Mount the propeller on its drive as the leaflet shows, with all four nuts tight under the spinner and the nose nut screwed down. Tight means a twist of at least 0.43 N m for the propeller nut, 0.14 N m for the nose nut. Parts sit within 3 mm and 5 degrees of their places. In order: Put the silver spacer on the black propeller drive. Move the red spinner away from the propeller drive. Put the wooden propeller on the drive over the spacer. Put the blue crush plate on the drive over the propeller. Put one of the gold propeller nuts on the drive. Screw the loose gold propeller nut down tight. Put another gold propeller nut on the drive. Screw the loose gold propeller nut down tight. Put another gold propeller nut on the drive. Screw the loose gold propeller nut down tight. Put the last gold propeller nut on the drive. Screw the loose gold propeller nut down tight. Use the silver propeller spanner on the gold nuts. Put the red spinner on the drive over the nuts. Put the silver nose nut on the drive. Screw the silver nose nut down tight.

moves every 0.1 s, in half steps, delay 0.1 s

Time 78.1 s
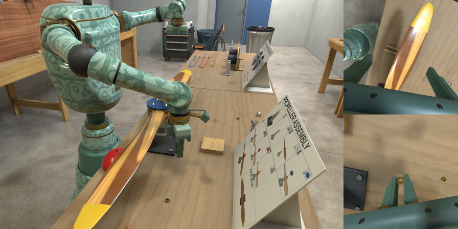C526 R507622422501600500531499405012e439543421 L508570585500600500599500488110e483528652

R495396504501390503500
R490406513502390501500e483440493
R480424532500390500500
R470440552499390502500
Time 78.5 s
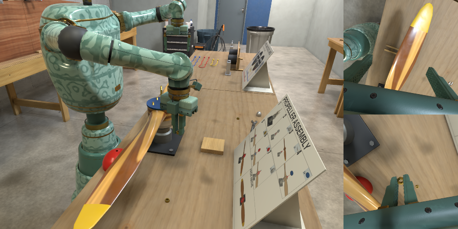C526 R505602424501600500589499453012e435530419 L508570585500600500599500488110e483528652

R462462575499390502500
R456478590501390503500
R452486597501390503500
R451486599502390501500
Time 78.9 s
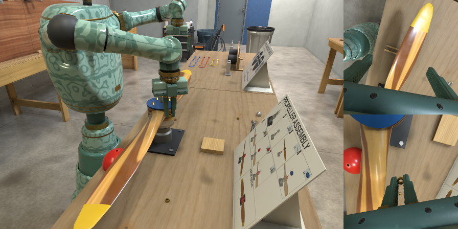C526 R497595440501600499595500530012e431523417 L508570585500600500599500488110e483528652

R451486599502390501500
R452488597501390503500
R456494590501400503500
R460500579502414501500e515482513
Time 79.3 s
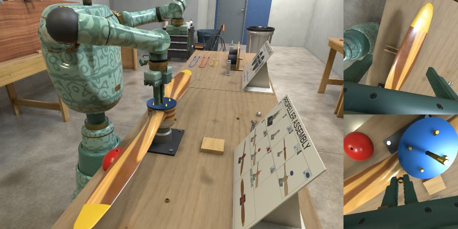C526 R488592459500600499546500589012e431519418 L508570585500600500599500488110e484528652

R469506558502434501500
R477510540500454500500
R486514520500476500500
R495512509
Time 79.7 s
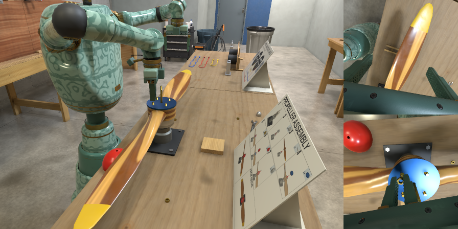C526 R482594470500600500506500600012e434517421 L508570585500600500599500488110e483528652

R499506502502498501500
hold
hold
hold
R500502500500494500500
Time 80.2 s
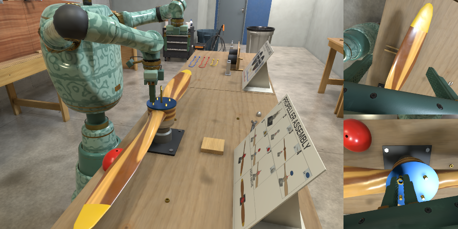C526 R482595471500600500503500600012e434518421 L508570585500600500599500488110e483528652

R500504500500486500500
R500504500498478499500
R502504501498476499500
R502506501500482500500
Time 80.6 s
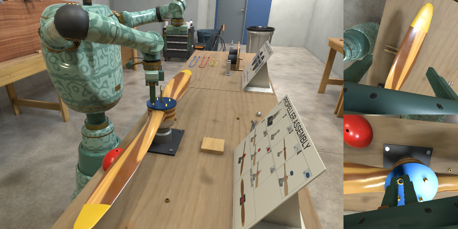C526 R482596471500600500492500600012e435518421 L508570585500600500599500488110e483528652

R501508498
R499508497
hold
hold
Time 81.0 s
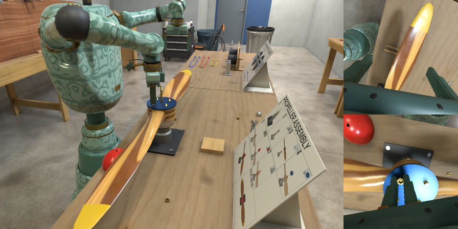C526 R482597471500600500487500599012e435518421 L508570585500600500599500488110e483528652

hold
R500500500
hold
R500498500
hold
R502500501
hold
R502502501
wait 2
R503504499501548498500
R503504499501598498500
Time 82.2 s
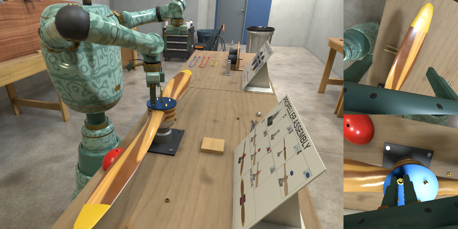C526 R482597471500600500489500599012e435518421 L508570585500600500599500488110e483528652

R503504499500624500500
R501504498500626500500
R501504498500626500500
R498504499500628500500
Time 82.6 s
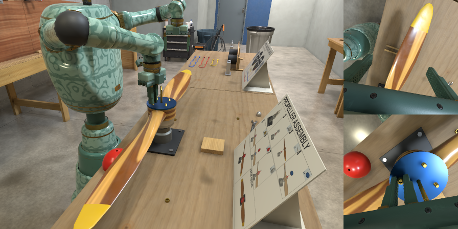C526 R482597471500600500568500573012e435522420 L508570585500600500599500488110e483528652

R498504499498628499500
R498504499500626500500
R498504499500626500500
R497504501500628500500e499514497
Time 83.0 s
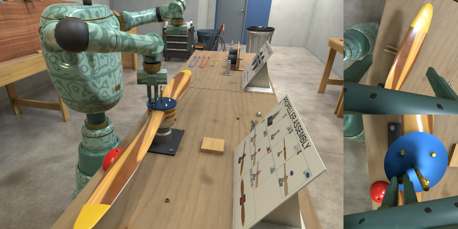C526 R482597471500600500598500480012e434527419 L508570585500600500599500488110e483528652

R497504501500626500500
R496502502500626500500
R496502502500626500500
R496502502500626500500
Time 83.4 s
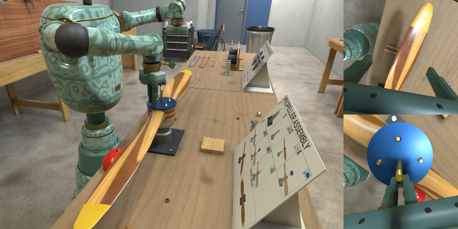C526 R482597471501600500556500417012e434529418 L508570585500600500599500488110e483528652

R496502502502626501500
R496502502502628501500
R498502503500626500500
R497502505500626500500
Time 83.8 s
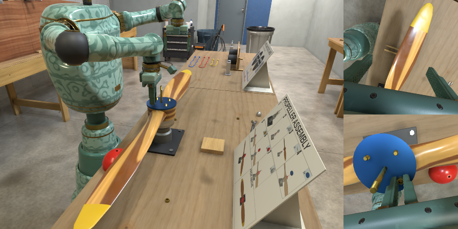C526 R482597471500600500470500405012e433533418 L508570585500600500599500488110e483528652

R499502506502626501500
R499504506502626501500e502520501
R499504506502628501500
R500502504502626501500
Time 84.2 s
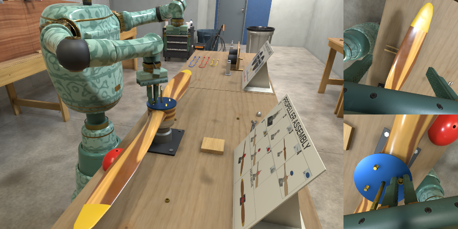C526 R482598471500600499406500465012e434538418 L508570585500600500599500488110e484528652

R500502504502624501500
R501502503501610498514
R501502503501526498509
R501502503502436501500
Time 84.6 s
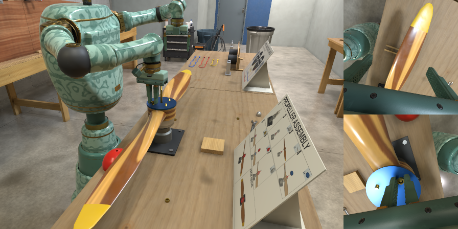C526 R482598471500600499409501541026e433542418 L508570585500600500599500488110e483528652

R499500502502386501500
R497500501500376500500
R498500499500376500500
R500498500500374500500
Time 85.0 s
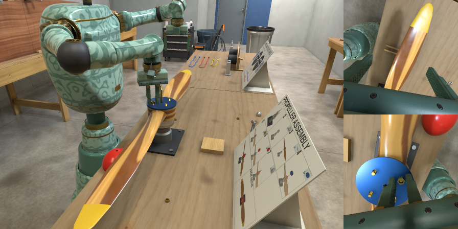C526 R482598471500600500407500464021e434539418 L508570585500600500599500488110e483528652

R500500500500376500500e502472501
R498500499500374500500
R498500499500376500500
R497500501500376500500
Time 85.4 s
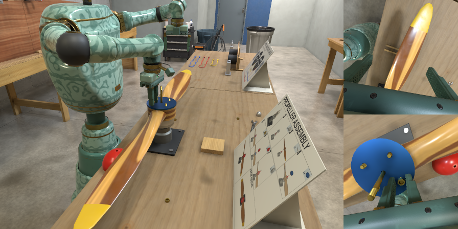C526 R482598471500600500470500405021e434534418 L508570585500600500599500488110e483528652

R498498499500376500500
R498498499500374500500
R500500500500376500500
R499500502500376500500
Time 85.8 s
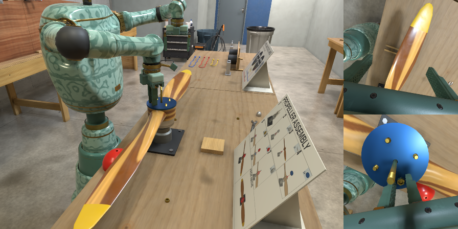C526 R482598471500600500555500417021e434530418 L508570585500600500599500488110e483528652

R500500500500374500500
R500498500502374501500
R500498500500376500500
R498500499500376500500e502476505 Le501500498
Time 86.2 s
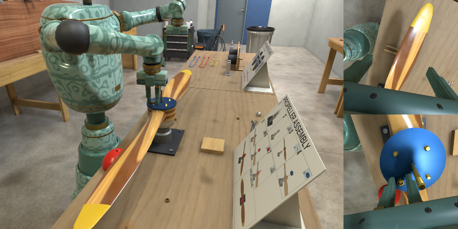C526 R482598471500600500600500492021e435527419 L508570585500600500599500488110e483528652

R499500502500376500500
R499498502500374500500
R499498502500376500500
R498498499500374500500
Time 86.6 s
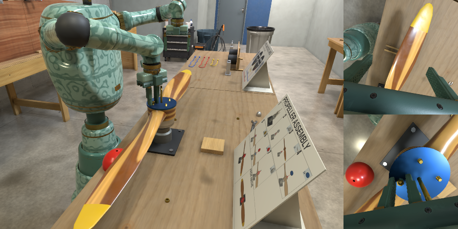C526 R482598471500600500568500573021e435522420 L508570585500600500599500488110e483528652

R498498499500376500500
R499498502500384500500
R499500502499424502500
R500500500500470500500
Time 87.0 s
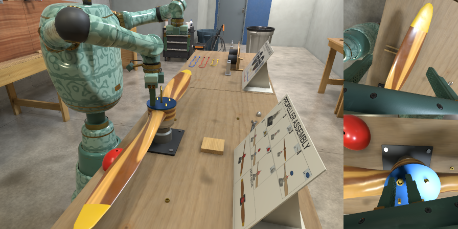C526 R482598471500600500488500599021e435519421 L508570585500600500599500488110e483528652

hold
hold
R498500499500552500486
R498500499499600502500
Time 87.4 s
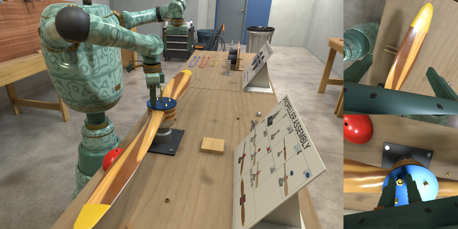C526 R482598471500600500499500600013e435520421 L508570585500600500599500488110e483528652

R500500500500622500500
R500500500500624500500
R500500500500626500500
R500500500500626500500e499512497
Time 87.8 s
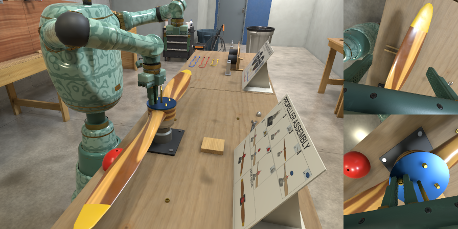C526 R482598471500600500569500573012e435522420 L508570585500600500599500488110e483528652

R500500500500626500500
R500500500500626500500
R500500500500626500500
R501500498501624498500
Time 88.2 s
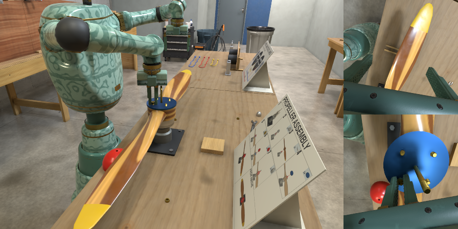C526 R482598471500600500598500480012e435526419 L508570585500600500599500488110e483528652

R501500498501624498500
R501500498500626500500
R500500500500624500500
R500500500500626500500
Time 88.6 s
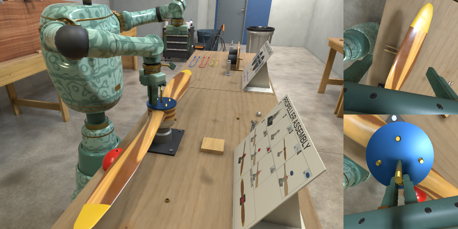C526 R482599471500600500546500411012e434531418 L508570585500600500599500488110e483528652

R500500500500626500500e498516496
R500500500498624499500
R500500500500624500500
R498500499500624500500
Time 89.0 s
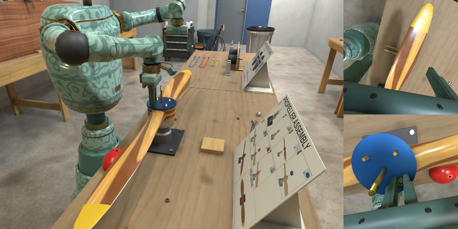C526 R482599471500600500469500405012e434533418 L508570585500600500599500488110e484529652

R500500500500626500500
R500500500500626500500
R500500500500624500500
R500500500500624500500e497516498
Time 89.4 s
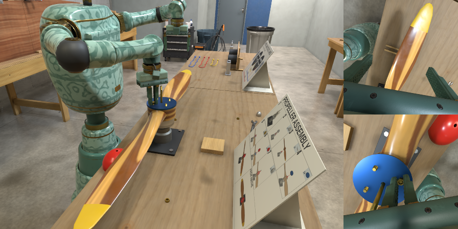C526 R482599471500600500406500465012e433538417 L508570585500600500599500488110e484528652

R500500500500624500500
R500500500500608500514
R500500500500524500509
R498500499500434500500
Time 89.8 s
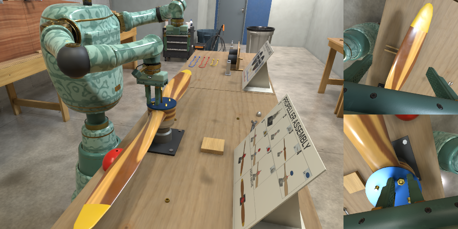C526 R482599471500600500409500541026e433542418 L508570585500600500599500488110e484528652

R498498499500386500500
R497498501499376502500
R499498502500376500500
R500498500500374500500
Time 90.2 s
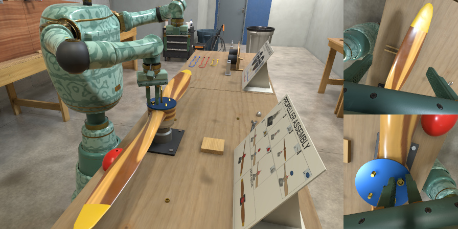C526 R482599471500600500406500465021e433539417 L508570585500600500599500488110e484528652

R500500500500376500500
R500498500500374500500
R499498502500374500500
R497498501500376500500e502470504
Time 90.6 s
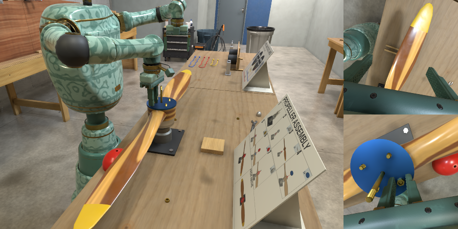C526 R482598471500600500481500402021e434534418 L508570585500600500599500488110e484528652

R498498499500376500500
R498498499500376500500
R500500500500376500500
R500500500500376500500
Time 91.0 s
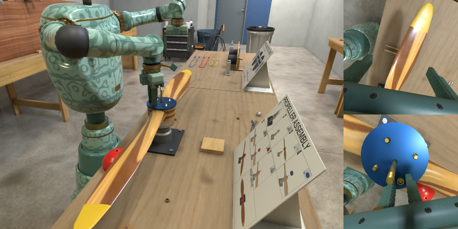C526 R482599471500600500564500424021e434529419 L508570585500600500599500488110e483528652

R500498500500376500500
R497498501500376500500
R497498501500376500500
R500498500500374500500
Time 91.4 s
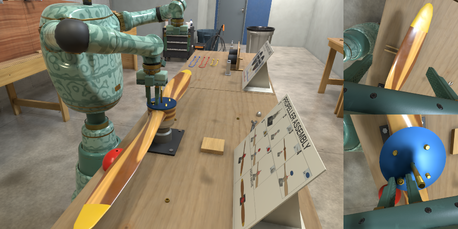C526 R482598471500600500600500491021e434526419 L508570585500600500599500488110e483528652

R500498500500376500500
R500500500500374500500
R500500500500376500500
R500500500500376500500
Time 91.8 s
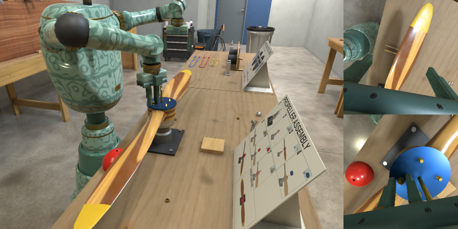C526 R482598471500600500569500573021e435523420 L508570585500600500599500488110e483528652

R500498500500374500500
R500500500499384502500
R500500500499426502500
R499500502500470500500
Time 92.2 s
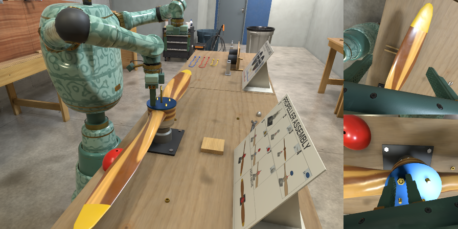C526 R482599470500600500492500600021e435520421 L508570585500600500599500488110e483528652

hold
R498498499
R498498499500510500486
R498498499500550500500e498500499
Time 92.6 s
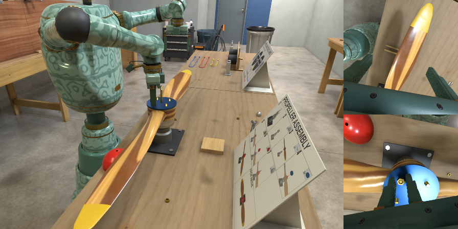C526 R482598471500600500487500599021e435519421 L508570585500600500599500488110e483528652

R497500501500596500500
R498498499500620500500
R498498499500624500500
R498498499500626500500
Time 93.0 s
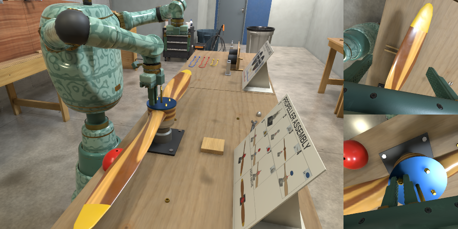C526 R482598471500600500551500586012e435521420 L508570585500600500599500488110e483528652

R498498499500624500500
R498500499500624500500
R498500499500624500500
R498500499500626500500e498510496
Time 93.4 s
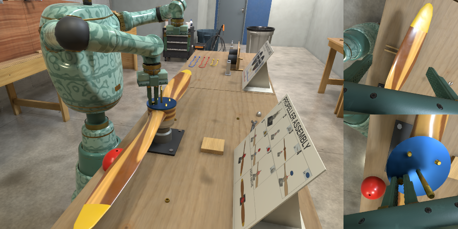C526 R482598471500600500599500514012e434525419 L508570585500600500599500488110e483528652

R498500499500626500500
R498500499500624500500
R497500501500626500500
R497500501500626500500
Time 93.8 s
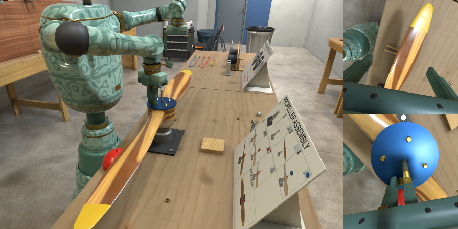C526 R482599471500600500573500431012e434528419 L508570585500600500599500488110e483528652

R497500501500626500500
R498500499500626500500
R498500499500624500500
R498500499500626500500
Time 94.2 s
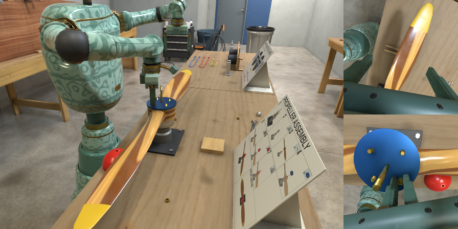C526 R482599471500600500491500400012e434532418 L508570585500600500599500488110e483528652

R498500499500624500500
R498500499500624500500
R498500499500624500500e500516500
R498500499500626500500
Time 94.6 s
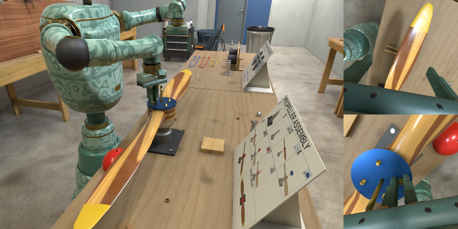C526 R482599471500600500417500444012e433537417 L508570585500600500599500488110e483528652

R498500499500624500500
R498500499500624500500
R497500501500610500515
R498500499500526500509
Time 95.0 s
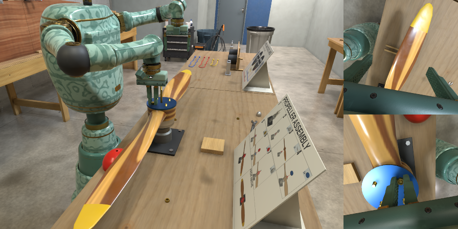C526 R482599471500600500404501529012e433541417 L508570585500600500599500488110e484528652

R498500499500434500500
R498500499500384500500
R498500499500374500500
R498498499500374500500
